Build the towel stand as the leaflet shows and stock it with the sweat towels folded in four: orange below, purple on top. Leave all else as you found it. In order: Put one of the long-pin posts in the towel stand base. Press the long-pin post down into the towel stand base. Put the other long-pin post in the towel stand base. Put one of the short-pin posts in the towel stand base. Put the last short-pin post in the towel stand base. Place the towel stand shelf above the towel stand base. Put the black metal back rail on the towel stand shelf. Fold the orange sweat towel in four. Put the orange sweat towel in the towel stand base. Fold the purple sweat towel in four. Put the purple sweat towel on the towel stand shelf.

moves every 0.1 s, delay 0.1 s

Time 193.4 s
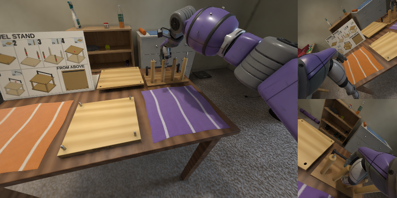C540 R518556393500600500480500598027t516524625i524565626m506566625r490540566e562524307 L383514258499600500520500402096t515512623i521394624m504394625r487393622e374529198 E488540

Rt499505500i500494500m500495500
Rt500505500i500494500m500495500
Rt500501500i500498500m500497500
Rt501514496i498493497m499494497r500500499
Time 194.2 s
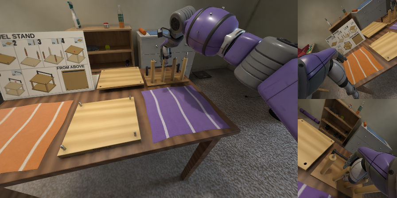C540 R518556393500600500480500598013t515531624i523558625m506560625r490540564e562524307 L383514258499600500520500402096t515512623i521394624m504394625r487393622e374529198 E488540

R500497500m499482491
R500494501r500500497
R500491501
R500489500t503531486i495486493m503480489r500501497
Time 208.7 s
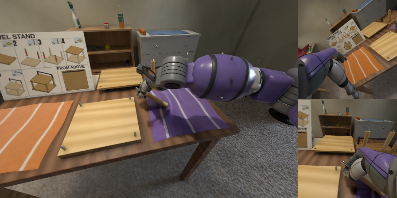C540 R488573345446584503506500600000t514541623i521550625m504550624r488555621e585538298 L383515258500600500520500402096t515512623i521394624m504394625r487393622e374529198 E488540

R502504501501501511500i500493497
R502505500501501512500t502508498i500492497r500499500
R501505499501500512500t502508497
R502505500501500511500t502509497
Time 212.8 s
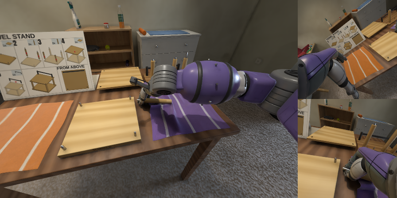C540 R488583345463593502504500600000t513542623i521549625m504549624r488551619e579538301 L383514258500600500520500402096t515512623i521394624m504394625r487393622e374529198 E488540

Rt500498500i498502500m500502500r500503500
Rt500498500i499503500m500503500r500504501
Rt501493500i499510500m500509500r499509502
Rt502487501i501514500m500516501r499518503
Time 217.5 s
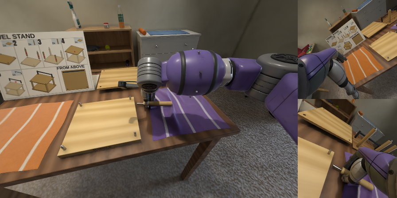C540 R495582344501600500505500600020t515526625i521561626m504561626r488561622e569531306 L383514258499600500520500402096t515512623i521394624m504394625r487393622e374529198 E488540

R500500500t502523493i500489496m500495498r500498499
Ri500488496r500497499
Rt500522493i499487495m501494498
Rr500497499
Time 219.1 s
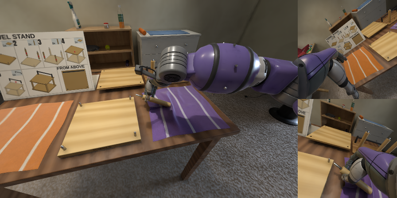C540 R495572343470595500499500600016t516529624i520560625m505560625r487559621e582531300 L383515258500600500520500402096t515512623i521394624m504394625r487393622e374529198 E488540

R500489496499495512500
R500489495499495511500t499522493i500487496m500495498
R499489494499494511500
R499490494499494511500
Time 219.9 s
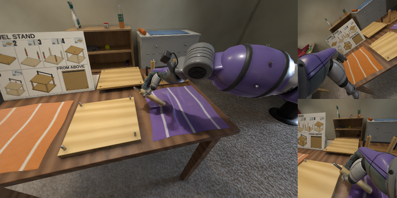C540 R493563338440579489482501598016t516529624i521560626m504560625r487559622e596535290 L383515258500600500520500402096t515512623i521394624m504394625r487393622e374529198 E488540

R499491499498495512500
R498492500497495512500
R499492500497496511500
R499492501497496511500
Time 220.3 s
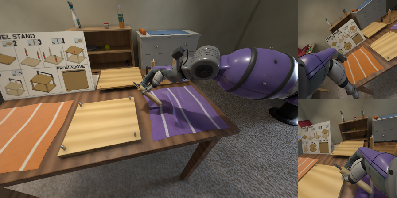C540 R492559338430569482476501597016t516529624i521560626m504560625r487559622e598536288 L383515258500600500520500402096t515512623i521394624m504394625r487393622e374529198 E488540

R499492501497496512500
R499493502496495512500
R500494502497496510500
R500495502498497509500
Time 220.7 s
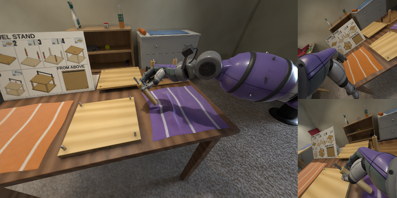C540 R492556338421555474470501595016t516529624i521560626m504560625r487559622e600539287 L383515258500600500520500402096t515512623i521394624m504394625r487393622e374529198 E488540

R500496501498498507500e501502499
R500497501498498505500
R500498501499499503500
hold
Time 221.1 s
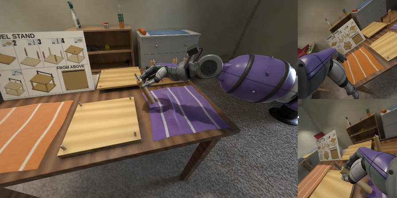C540 R492553339417547470467500594016t516529624i521560626m504560625r487559622e600540286 L383514258500600500520500402096t515512623i521394624m504394625r487393622e374529198 E488540

Rt499522492r501497499
hold
hold
hold
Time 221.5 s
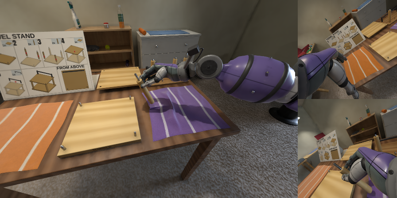C540 R492553339417547471467500594016t515529624i521560626m504560625r488559622e600540286 L383514258499600500520500402096t515512623i521394624m504394625r487393622e374529198 E488540

hold
R499500499
hold
hold
R500499500
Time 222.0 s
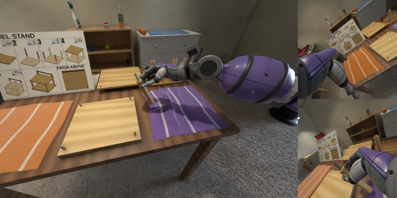C540 R491553338417547471467500594016t515529624i521560626m504560625r488559622e600540286 L383514258499600500520500402096t515512623i521394624m504394625r487393622e374529198 E488540

R496493501499499502500
R490486502498499505500
R483481503497498508500
R477479504496498511500
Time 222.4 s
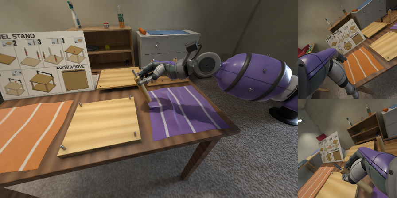C540 R488549339415542469466500594016t515529624i521560626m504560625r488559622e599540287 L383514258499600500520500402096t515512623i521394624m504394625r487393622e374529198 E488540

R473484504496498511500
R471491503496499510500
R469495503497500508500
R465496503497500508500
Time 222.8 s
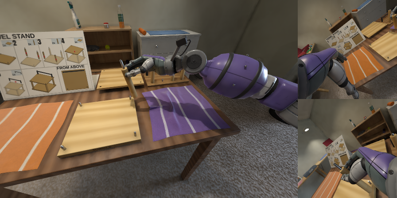C540 R475543340410526464463500593016t515529624i521560626m504560625r488559622e588545295 L383514258499600500520500402096t515512623i521394624m504394625r487393622e374529198 E488540

R464498503497500507500e474502515
R462499502497501507500
R463500502497501507500
R463501501497500507500
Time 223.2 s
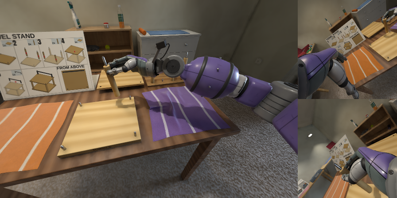C540 R459542341408514463463500593016t515529624i521560626m504560625r488559622e577546301 L383514258499600500520500402096t515512623i521394624m504394625r487393622e374529198 E488540

R464503500498500505500
R464503499500501503500
R465503499t501521493m500495498
R465504500501500501500
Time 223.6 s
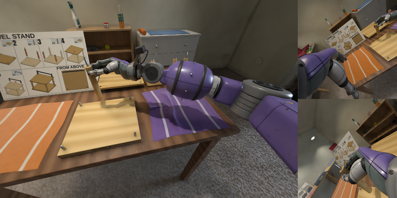C540 R445542341407509463463500593016t515529624i521560626m504560625r488559622e567547304 L383514258499600500520500402096t515512623i521394624m504394625r487393622e374529198 E488540

R464506499e468485508
R465508497500500501500e468470509
R470506497e470463507
R476507498500501501500e474476503
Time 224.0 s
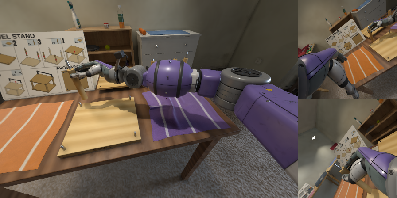C540 R430545340408508463462499593016t515529624i521560626m504560625r488559622e554540308 L383514258499600500520500402096t515512623i521394624m504394625r487393622e374529198 E488540

R483504500e481490501
R489505500e487498500
R494502500e493499500
Re497499500
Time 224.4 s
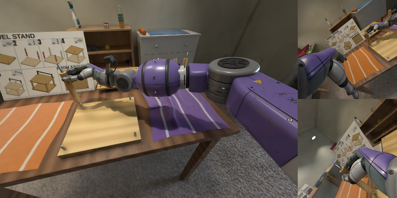C540 R423547339407507464463498593016t515529624i521560626m504560625r488559622e545534309 L383515258499600500520500402096t515512623i521394624m504394625r487393622e374529198 E488540

hold
hold
R501501499501500500500
R501502498
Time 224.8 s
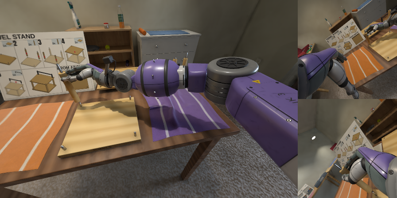C540 R423547339407507464464498593016t515529624i521560626m504560625r488559622e545534309 L383515258500600500520500402096t515512623i521394624m504394625r487393622e374529198 E488540

R501502498
hold
hold
hold
R501499501
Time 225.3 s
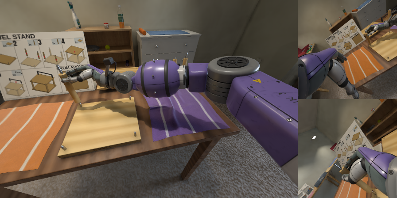C540 R423548339407508464464497593016t515529624i521560626m504560625r488559622e545534309 L383515258499600500520500402096t515512623i521394624m504394625r487393622e374529198 E488540

R502499502
R502500501
R501502500
R501503500
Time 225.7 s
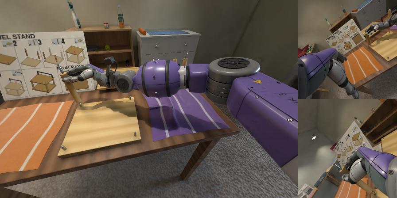C540 R424548339407508464464497593016t515529624i521560626m504560625r488559622e545534309 L383515258499600500520500402096t515512623i521394624m504394625r487393622e374529198 E488540

R501504500
R501504500
R500504500
R500504500
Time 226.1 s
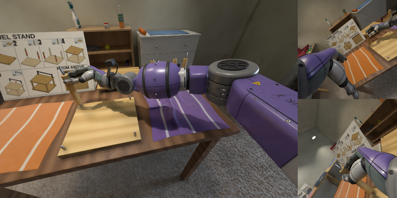C540 R424549339407508464464497593016t515529624i521560626m504560625r488559622e546535309 L383515258499600500520500402096t515512623i521394624m504394625r487393622e374529198 E488540

R500504500
R500503500
hold
hold
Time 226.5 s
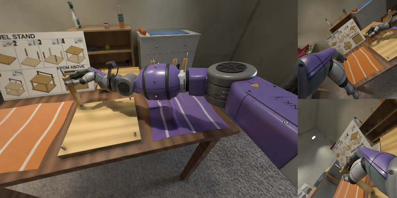C540 R424551339407508464464497593016t515529624i521560626m504560625r488559622e546537309 L383515258499600500520500402096t515512623i521394624m504394625r487393622e374529198 E488540

R500502500t501525491i499484494r501496498
R500504500t502532487i499480491m500492497r501495498
R500505500
R500505500t503534486i499479491m500491497r500496498
R500505500
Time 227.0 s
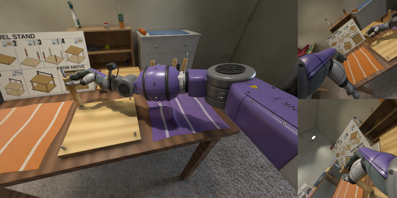C540 R424552339407508464464497593016t515529624i520560625m504560625r488558621e546538309 L383515258499600500520500402096t515512623i521394624m504394625r487393622e374529198 E488540

R500504500
R500504500r500497499
R500504500
R500504500
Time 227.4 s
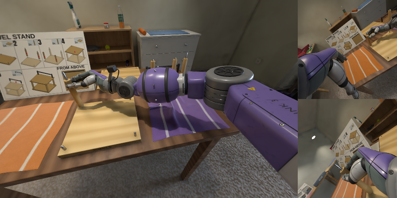C540 R424554339407508464464497593015t514529624i516560625m503560626r488558620e545539309 L383515258499600500520500402096t515512623i521394624m504394625r487393622e374529198 E488540

R500503499
R500504499
R500505499
hold
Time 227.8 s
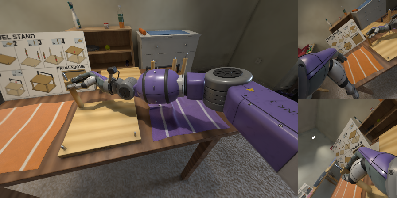C540 R424555339407507464464497593015t514529624i516560625m503560626r488558621e545540309 L383515258499600500520500402096t515512623i521394624m504394625r487393622e374529198 E488540

R499506500
hold
R500507499
hold
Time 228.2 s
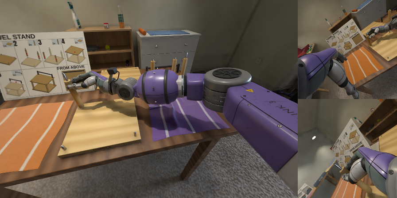C540 R424555339407507464464496593015t515529624i516560625m503560626r488557620e545541309 L383515258499600500520500402096t515512623i521394624m504394625r487393622e374529198 E488540

hold
Rt502534486i504478491m501491496r500498499
hold
Ri500479491
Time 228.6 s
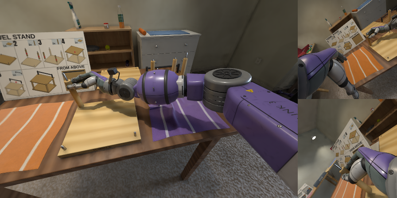C540 R424555339407507464464496593015t516529624i520560625m503560626r488557620e545541309 L383515258499600500520500402096t515512623i521394624m504394625r487393622e374529198 E488540

R500504500t498535485i492483493r500499500
R500505500
R499507500i496480491
R499508500
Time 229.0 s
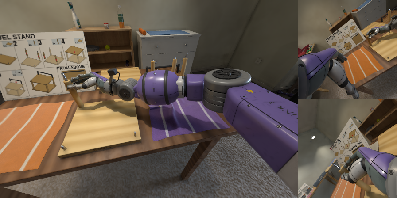C540 R424556339407507464464497593015t518530624i521560626m504560626r488557620e545541309 L383515258499600500520500402096t515512623i521394624m504394625r487393622e374529198 E488540

R499510499
R500511499t497533485i499478491m501490495
hold
hold
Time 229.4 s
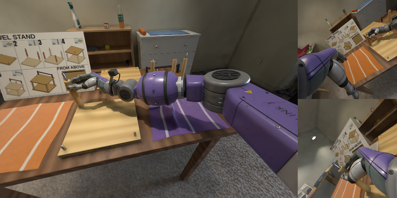C540 R424556340407506464464496593015t519530624i523560626m504560626r488557620e545542309 L383515258499600500520500402096t515512623i521394624m504394625r487393622e374529198 E488540

hold
hold
R499504500
R498502500t495533485
R498500499
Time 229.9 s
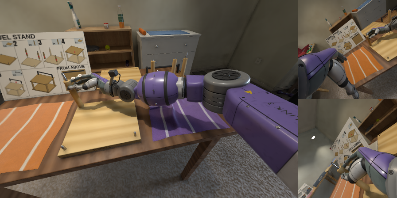C540 R424557339407507464464497593014t519530624i528560626m504559625r488557620e545541308 L383515258499600500520500402096t515512623i521394624m504394625r487393622e374529198 E488540

R498497499
R499496500e499494501
R499494500
R500495500i492479490m500492497r501499500
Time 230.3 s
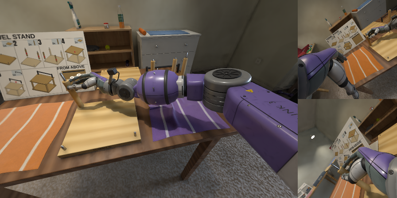C540 R424556339407508464463498593014t516530624i527558626m504558624r488557620e545540309 L383515258499600500520500402096t515512623i521394624m504394625r487393622e374529198 E488540

R500495501t501533486r500498500
Rt506513494i497495498m500493498
R500499500t505512494i497499500
Rt502488507i498509506m500498501r500498501
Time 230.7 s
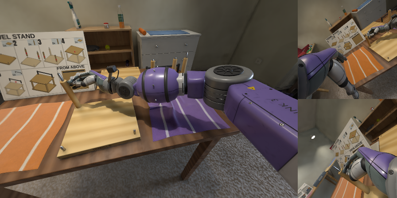C540 R424554339407508464464497593000t513551617i523543619m504556624r488555620e545539309 L383514258499600500520500402096t515512623i521394624m504394625r487393622e374529198 E488540

Rt502489507m501497501
Rt504492506i501505504m501496501r500497501
Rt504494504m500495499
Rt505501500i500499499m500495497r500498500
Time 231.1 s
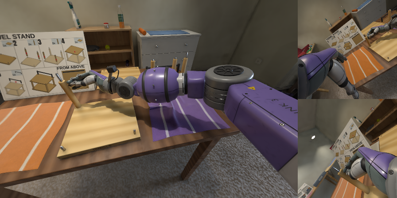C540 R424554339407508464464497593000t511549621i521547624m504555627r488552622e545539309 L383514258499600500520500402096t515512623i521394624m504394625r487393622e374529198 E488540

R501500500t506513494i499491496m501491495
R503500501t508524487i498485492m501487493
R504500502t507522488
R504500502m502487494
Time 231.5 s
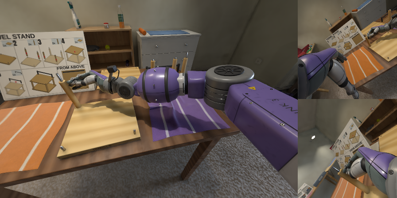C540 R425554339407508464464497593000t512551620i521544623m503555626r488551621e546539309 L383515258499600500520500402096t515512623i521394624m504394625r487393622e374529198 E488540

R503500501
R503500501m503488494
R503500501
R503500502
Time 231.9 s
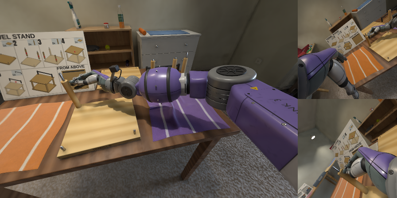C540 R426554340407508464464497593000t512551620i521543623m505555627r488551621e547539309 L383515258500600500520500402096t515512623i521394624m504394625r487393622e374529198 E488540

R503500502
R503500501
R504500501
R504500501
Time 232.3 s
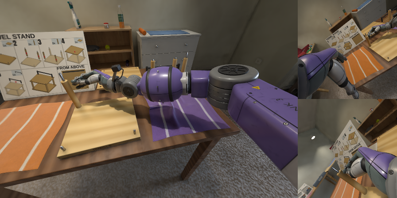C540 R427554341407508464464497593000t512551620i521543623m504555627r488551621e548538309 L383515258500600500520500402096t515512623i521394624m504394625r487393622e374529198 E488540

R504500502
R504500502
R505500502
R505499502
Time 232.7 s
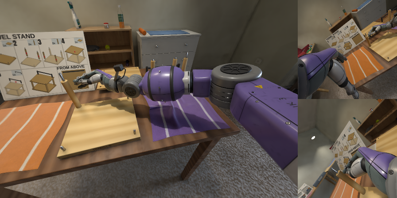C540 R429554341407508464464497593000t512551620i521543623m504555627r488551621e549538309 L383515258500600500520500402096t515512623i521394624m504394625r487393622e374529198 E488540

R505499502
R505500502
hold
hold
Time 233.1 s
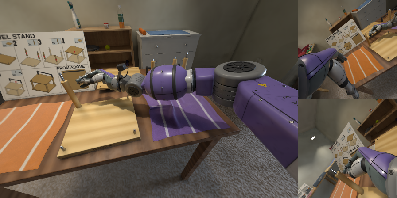C540 R432554342407508464464497593000t512551620i521543623m504555627r488551621e551536309 L383515258499600500520500402096t515512623i521394624m504394625r487393622e374529198 E488540

hold
R499501500t506517491i499492496m500490494r499503501
R498502499t504497500i500508502m500502498r499512501
R496502498t504475504i501523503m500514499r500517501
R495502497499500501500t504471505i501528503m500518500r501519500
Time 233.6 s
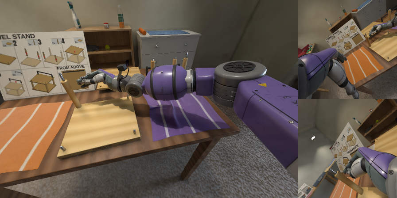C540 R431554342407508464464497593000t510551620i519545623m503556626r487555622e550536309 L383515258499600500520500402096t515512623i521394624m504394625r487393622e374529198 E488540

R493502497499500502500t503470505i501525503m500513500r501511499
R491502496498500502500t502483501i500515500m501509499r500509499
R490502495498500502500
R490503495498500502500m500503500
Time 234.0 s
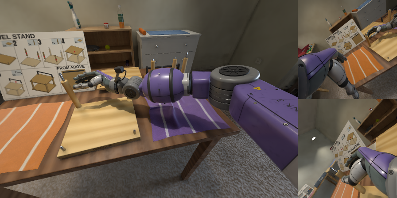C540 R428555341407505464464498593036t514521624i521573625m504573625r488573622e548539309 L383515258499600500520500402096t515512623i521394624m504394625r487393622e374529198 E488540

R490503496
R490503496498500502500
R491502496
R492502496499500501500
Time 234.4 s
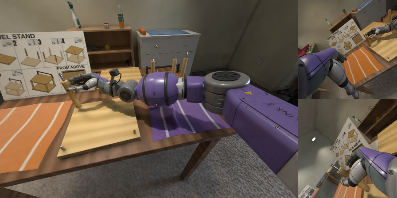C540 R424556339407502463463500593043t515518624i521576625m504576625r488576621e545543308 L383515258499600500520500402096t515512623i521394624m504394625r487393622e374529198 E488540

R494501497499500501500
R496501499
R498500500
hold
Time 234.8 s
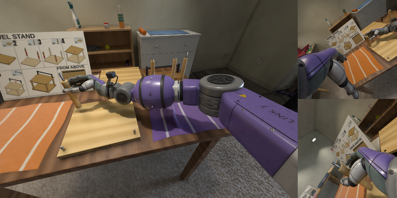C540 R421556338407500463463500593044t515518624i521577625m504576625r488577621e543544308 L383515258499600500520500402096t515512623i521394624m504394625r487393622e374529198 E488540

hold
Rt500506500i500495500m500495500r500495500
hold
Rm500495500r500495500
Rt500504500i500496500m500495500r500495500
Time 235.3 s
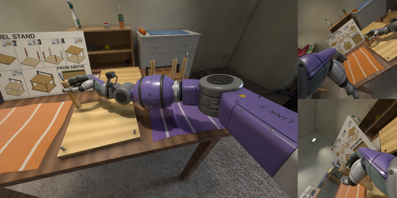C540 R421556338407500463463500593036t515522624i521573625m504573625r488573621e542544308 L383515258499600500520500402096t515512623i521394624m504394625r487393622e374529198 E488540

Rt500503500i500496500m500495500r500495500
Rt500503500i500496500m500495500r500495500
Rt500504500i500496500m500495500r500495500
Ri500496500m500495500r500495500
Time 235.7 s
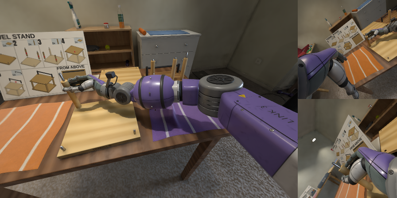C540 R421556338407500463463500593027t515526624i521568625m504567625r488567621e542544308 L383515258499600500520500402096t515512623i521394624m504394625r487393622e374529198 E488540

Rt500504500i500496500m500495500r500495500
Rt500501500i500495500m500495500r500495500
Rt500499500i500495500m500500499r500500499
Ri500495500r500501500
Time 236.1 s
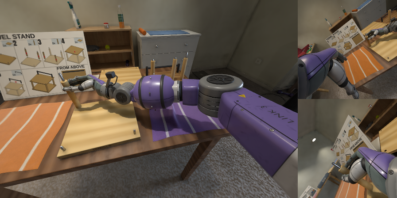C540 R421556338407500463463500593020t515528625i521563625m504562626r487562622e542544308 L383515258499600500520500402096t515512623i521394624m504394625r487393622e374529198 E488540

hold
Rt500508498i500498499m500497500
Rt501514497i500496498m501495499r500498499
Rt501518495i500493497m501494498r500497499
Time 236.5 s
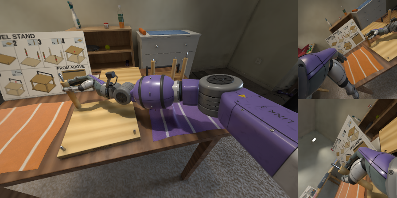C540 R421556338407500463463500593020t515527625i521560626m504562625r487563622e542544308 L383515258499600500520500402096t515512623i521394624m504394625r487393622e374529198 E488540

R500499500t501515496m500495498
R500498500i500492497
R500497500
R500497500
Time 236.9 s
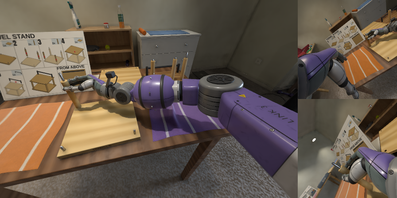C540 R421556338407500463463500593017t515529624i521561625m504561625r487562621e543544308 L383515258499600500520500402096t515512623i521394624m504394625r487393622e374529198 E488540

R500497500
hold
hold
hold
